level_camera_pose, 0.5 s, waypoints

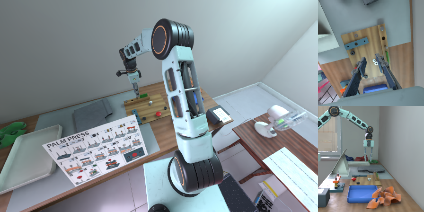R -164 544 569, 1 100 0, -39 0 92, 36. Base. Camera 736, 0 78 63, 100 0 0
R459636392501600500461500592036 B500500500

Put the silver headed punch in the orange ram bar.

R434643401500600499462500592033
